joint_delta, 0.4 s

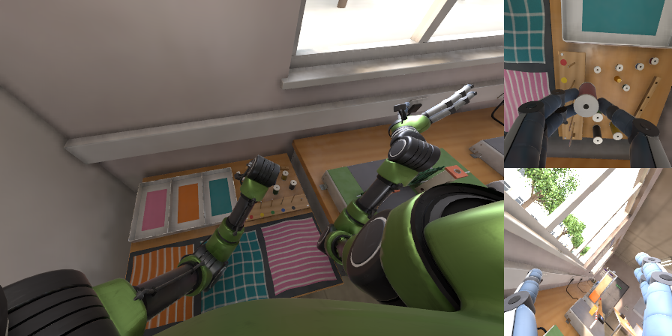R joints 48 13 136 15 -71 30, 463 -636 487, 49 -79 36, -69 -10 72, 126, tips 0 -75 146, 12 74 147, -12 74 147. L joints -48 16 116 -29 -101 -146, 433 -93 166, 0 0 -100, 100 0 0, 22, tips 0 20 145, 12 -21 147, -12 -18 146. Torso joints 599. Base. Head -10 55. Camera 104 -15 791, 56 -10 -82, -17 -98 0

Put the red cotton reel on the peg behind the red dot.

R500500498500500500500t500500500i500500500m500500500 L489430584492480498485t500490497i500511497m500507498
